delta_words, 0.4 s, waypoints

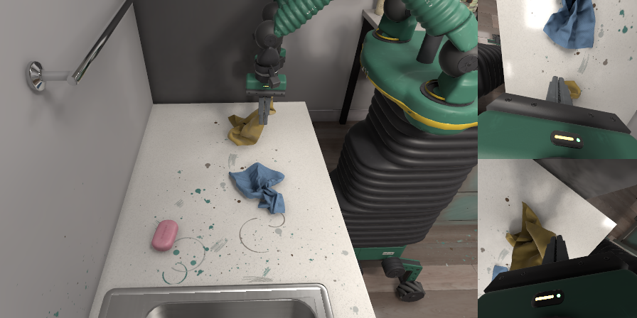R 102 604 1034, -1 100 0, 68 1 74, 2. L 74 589 837, -1 100 0, -100 -1 5, 2. Base. Camera 1642, 0 67 74, 100 0 0

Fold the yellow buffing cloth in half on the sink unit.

R right 48 up 80 away 19 cw 18 tipright 1 close 2 L right 60 up 73 ccw 2 close 1 B500500500
